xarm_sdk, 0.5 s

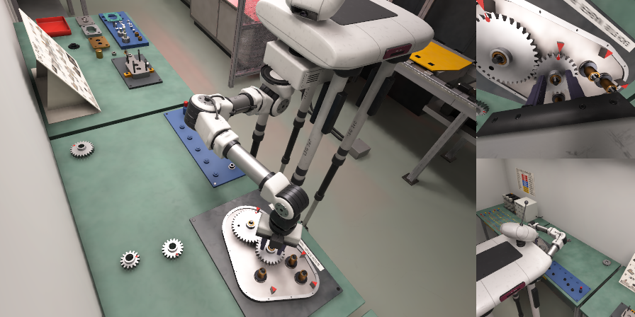R 537 439 48, 0 1 -100, -67 74 1, 38. Base. Camera 922 681 832, -45 -53 -72, -84 53 13
arm.set_servo_cartesian([536.8, 439.4, 48.1, 179.7, 0.3, -137.7])
arm.set_gripper_position(295)
base.move(0.0, 0.0, 0.0)

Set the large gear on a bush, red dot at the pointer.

arm.set_servo_cartesian([536.7, 439.3, 68.1, 179.7, 0.3, -137.7])
arm.set_gripper_position(276)
base.move(-0.1, 0.1, 0.0)
